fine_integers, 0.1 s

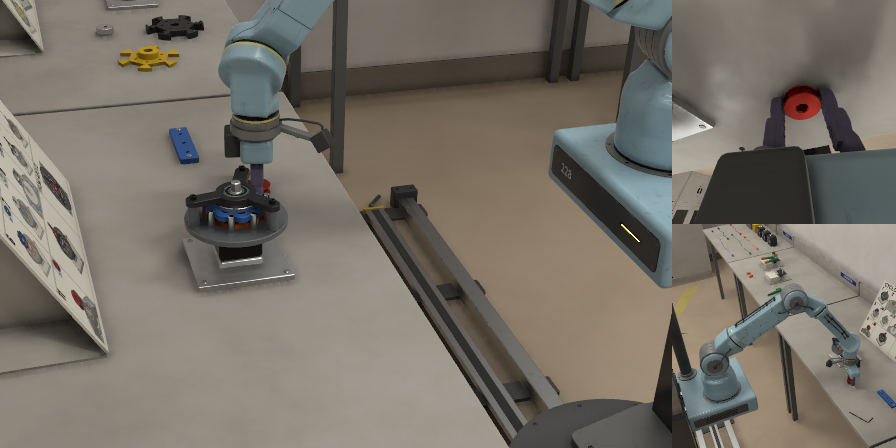R 616 -129 13, -1 0 -100, -21 -98 0, 35. Base. Camera 921 1213 743, -26 -83 -49, -96 29 2
61565,-12910,1287,31205,-3284,-81,3521,0,0,0

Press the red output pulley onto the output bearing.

61555,-12912,1290,31202,-3288,-87,2966,0,-2,-1
